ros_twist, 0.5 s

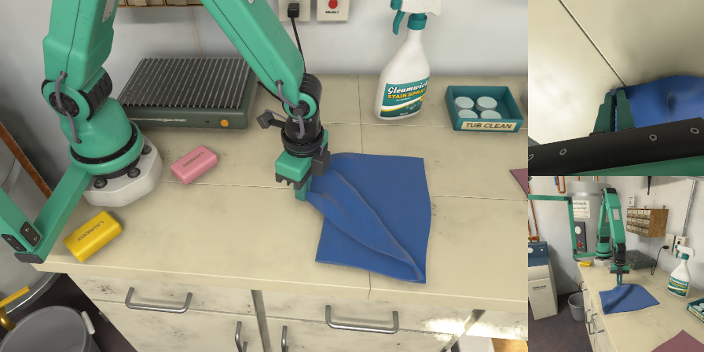R 382 -32 896, 0 0 -100, 40 92 0, 5. Camera 409 -509 1465, -14 66 -74, 99 13 -7

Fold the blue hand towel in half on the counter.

twist: {linear: {x: 0.057, y: 0.028, z: 0.087}, angular: {x: 0.01, y: -0.01, z: -0.34}}
gripper: {position: 0.004}
